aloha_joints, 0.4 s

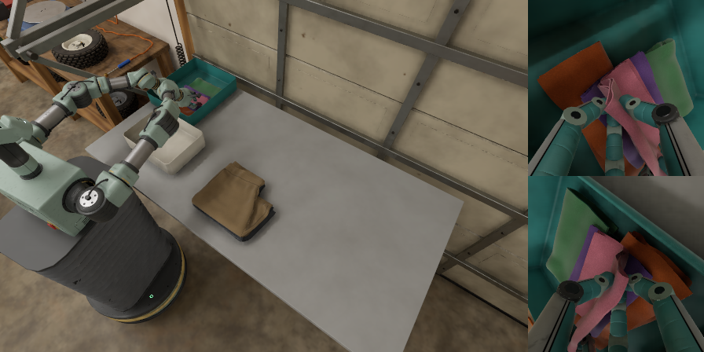R joints 98 4 -118 52 -114 56 51, 775 -51 884, 62 2 -79, -78 13 -61, 1, tips 0 -10 148, 6 6 147, -3 7 147. L joints 92 9 -101 48 -121 60 24, 792 81 884, 61 -8 -79, 78 -10 62, 1, tips 0 13 148, 5 -5 148, -3 -4 147. Torso joints 274. Base. Camera -130 -917 1959, 50 25 -83, 44 -90 0
[1.600, 0.163, -1.767, 0.838, -2.119, 1.046, 0.422, 0.01, 0.000, 0.013, 0.148, 0.005, -0.005, 0.148, -0.003, -0.004, 0.147, 1.715, 0.078, -2.060, 0.913, -1.984, 0.974, 0.897, 0.01, 0.000, -0.010, 0.148, 0.006, 0.006, 0.147, -0.003, 0.007, 0.147, 0.274, 0.000, 0.000, 0.000]

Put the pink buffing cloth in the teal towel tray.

[1.602, 0.167, -1.774, 0.854, -2.123, 1.062, 0.435, 0.00, 0.000, -0.001, 0.142, -0.008, 0.005, 0.139, 0.008, 0.005, 0.139, 1.714, 0.071, -2.057, 0.902, -1.962, 0.996, 0.870, 0.00, 0.000, 0.004, 0.142, -0.005, -0.002, 0.140, 0.008, -0.004, 0.139, 0.274, 0.000, 0.000, 0.000]
